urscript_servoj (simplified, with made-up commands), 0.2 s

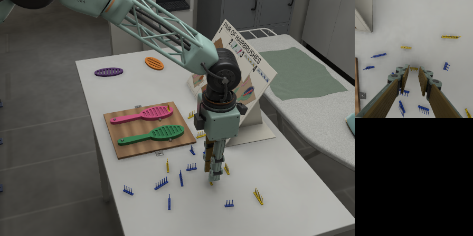R joints 15 55 71 0 54 -11, 963 -248 933, -1 0 -100, -7 -100 0, 30. Torso joints 153. Base. Camera 577 -1039 1779, 26 76 -60, 95 -32 1
servoj([0.2590, 0.9683, 1.2336, -0.0016, 0.9463, -0.1857])
rq_move(212)
set_torso([0.153])
set_base([0.000, 0.000, 0.0000])

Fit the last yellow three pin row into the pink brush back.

servoj([0.2601, 0.9736, 1.2434, -0.0012, 0.9307, -0.1799])
set_base([0.000, 0.000, -0.0002])
